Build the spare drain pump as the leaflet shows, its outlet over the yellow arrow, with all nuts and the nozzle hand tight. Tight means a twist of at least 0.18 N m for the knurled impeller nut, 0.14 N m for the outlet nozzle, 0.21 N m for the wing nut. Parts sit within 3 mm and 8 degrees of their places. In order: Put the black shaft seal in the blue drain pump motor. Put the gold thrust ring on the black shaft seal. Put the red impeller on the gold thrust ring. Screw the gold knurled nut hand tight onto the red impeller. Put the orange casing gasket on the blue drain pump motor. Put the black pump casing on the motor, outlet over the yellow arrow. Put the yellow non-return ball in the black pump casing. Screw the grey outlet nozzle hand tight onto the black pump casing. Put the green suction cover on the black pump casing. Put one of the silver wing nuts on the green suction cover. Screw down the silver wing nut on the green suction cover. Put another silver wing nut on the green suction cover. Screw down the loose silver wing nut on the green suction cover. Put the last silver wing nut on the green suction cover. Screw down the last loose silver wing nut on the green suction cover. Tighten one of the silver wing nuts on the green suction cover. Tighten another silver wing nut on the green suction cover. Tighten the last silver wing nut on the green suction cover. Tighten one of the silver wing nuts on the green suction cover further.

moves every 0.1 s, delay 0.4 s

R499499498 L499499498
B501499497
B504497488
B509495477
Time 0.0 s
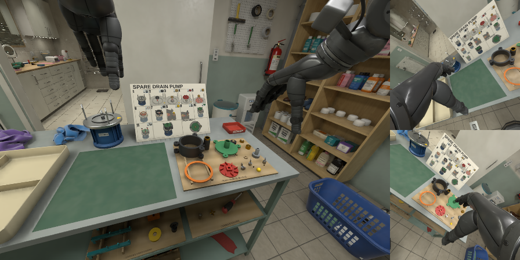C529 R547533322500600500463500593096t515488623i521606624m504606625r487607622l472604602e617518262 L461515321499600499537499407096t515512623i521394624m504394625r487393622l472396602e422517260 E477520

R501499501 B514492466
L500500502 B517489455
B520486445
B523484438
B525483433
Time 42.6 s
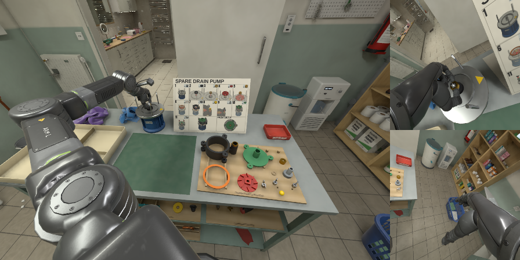C541 R623529229500600500572500569096t515488623i521606624m504606625r487607622l472604602e587505140 L435606419509600501498501400010t517471607i518436608m506455562r490458556l478458551e401555321 E545540

hold
hold
hold
hold
hold
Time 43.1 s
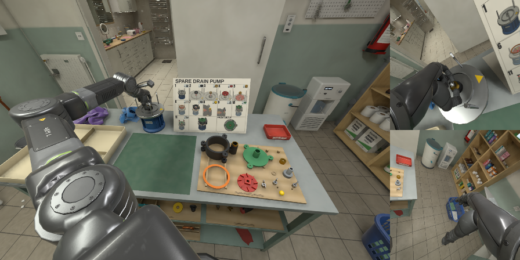C541 R623529229500600500572500569096t515488623i521606624m504606625r487607622l472604602e587505140 L435607419509600501498501400010t517471607i518437608m506455562r490458556l478458551e401555321 E545540

hold
L502501500
L502503500
L501504499
L501504500
L502504500
L502504500
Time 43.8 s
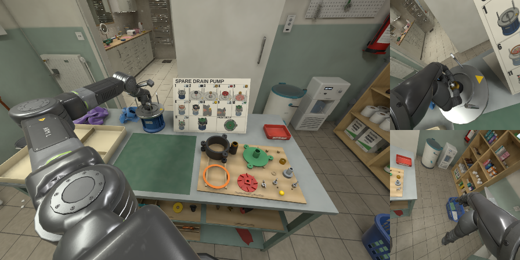C541 R623529229500600500572500569096t515488623i521606624m504606625r487607622l472604602e587505140 L435607419509600501498501400010t517471606i518437608m506455562r490458556l478458551e401555321 E545540

L501499500
hold
hold
hold
hold
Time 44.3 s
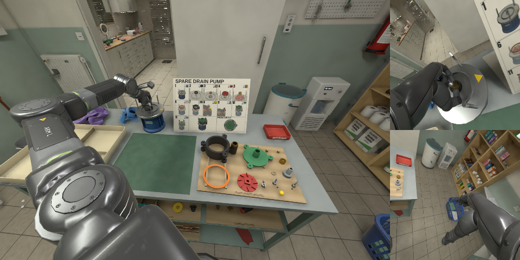C541 R623529229500600500572500569096t515488623i521606624m504606625r487607622l472604602e587505140 L435609419509600501498501400010t517470606i518437608m506455562r490458556l478458551e401555321 E545540

hold
Lt501498499i501504498
Lt500500499i500501500
Lt500501500i500499500
Lt499502500i499498500
Lt499503501i499498500
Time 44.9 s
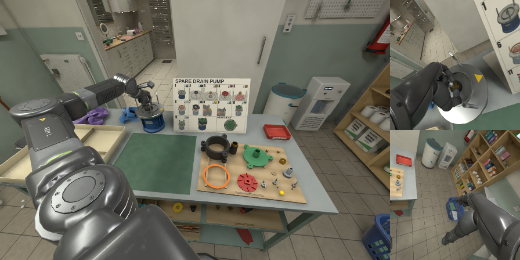C541 R623529229500600500572500569096t515488623i521606624m504606625r487607622l472604602e587505140 L435609419509600501498501400010t517471606i518437608m506455562r490458556l478458551e401555321 E545540

Lt499503501i499497500
Lt499507501i499493500m500501504r500500503l500501503
Lt499508501m500502507r500501504
Lt500508501i500496500m500502508r500502507l501502506
L502499500t500503500m500500507l501501503
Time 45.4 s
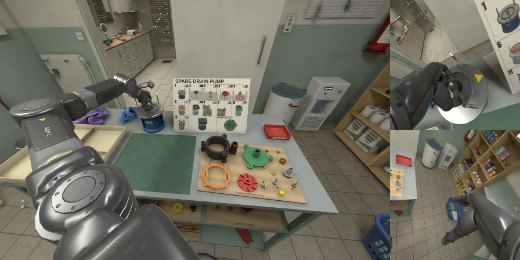C541 R623529229500600500572500569096t515488623i521606624m504606625r487607622l472604602e587505140 L435609419509600501498501400013t517473606i517435608m506455562r490458556l478458551e401555321 E545540

L503490500t500498499m500500505r500500504l500500503
L504474500r500500502l500500502
L507460496m500500502r500500502
L513455489
L523463481500503501500r500500502l501500501
